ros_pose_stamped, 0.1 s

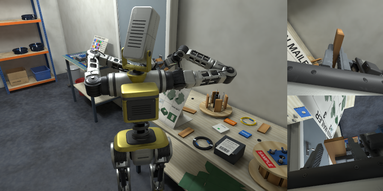R 367 -229 1148, 62 35 -70, -49 87 0, 62. L 406 -205 1170, 50 -87 0, -49 -29 82, 11. Base. Camera -932 86 1620, 88 -11 -46, -13 -99 -2
right_pose: {position: {x: 0.3669, y: -0.2291, z: 1.1484}, orientation: {x: -0.232, y: 0.893, z: 0.097, w: 0.374}}
right_gripper: {position: 0.0618}
left_pose: {position: {x: 0.4058, y: -0.2049, z: 1.1699}, orientation: {x: 0.707, y: -0.029, z: 0.379, w: 0.596}}
left_gripper: {position: 0.0114}
base: {forward: 0.0000, left: 0.0000, turn_left: 0.000}

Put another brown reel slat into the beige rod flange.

right_pose: {position: {x: 0.3668, y: -0.2291, z: 1.1483}, orientation: {x: -0.232, y: 0.893, z: 0.096, w: 0.374}}
right_gripper: {position: 0.0641}
left_pose: {position: {x: 0.4058, y: -0.2050, z: 1.1699}, orientation: {x: 0.707, y: -0.029, z: 0.380, w: 0.596}}
left_gripper: {position: 0.0000}
